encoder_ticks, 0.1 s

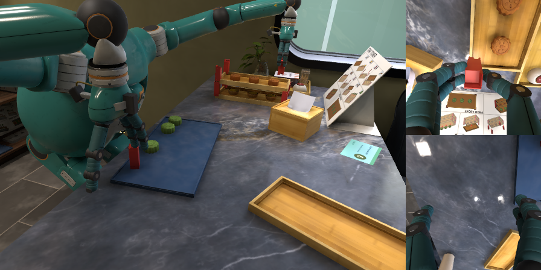R joints 117 121 -67 120 -67 97 120, 382 -421 186, 0 0 -100, 0 100 0, 126, tips 0 -75 146, 12 74 147, -12 74 147. L joints 125 86 -76 58 -81 104 93, 587 491 204, 1 -4 -100, 0 100 -4, 19, tips 0 19 145, 12 -18 146, -12 -18 146. Torso joints 277. Base. Camera 664 -790 472, -28 84 -46, 94 33 4
3377,3420,1283,3416,1282,3149,3415,126,0,-75,146,12,74,147,-12,74,147,3473,3025,1187,2712,1129,3228,3105,19,0,19,145,12,-18,146,-12,-18,146,277,0,0,2048

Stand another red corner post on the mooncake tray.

3377,3419,1284,3416,1282,3150,3416,126,0,-75,146,12,74,147,-12,74,147,3472,3024,1187,2710,1130,3228,3103,4,0,4,140,12,-5,142,-12,-5,141,277,7,23,2048
